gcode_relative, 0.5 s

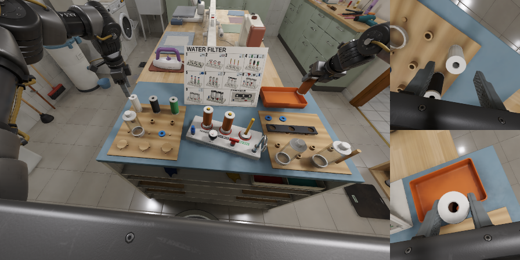R 755 -488 1068, 57 -6 -82, -12 -99 -1, 42. L 654 377 1033, 0 0 -100, 94 35 0, 66. Camera 124 6 1460, 59 5 -80, 9 -100 0

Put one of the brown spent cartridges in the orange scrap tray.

T1 G91 G1 X27.8 Y-27.6 Z-45.0 A0.1 B0.1 C-10.0 S31.8
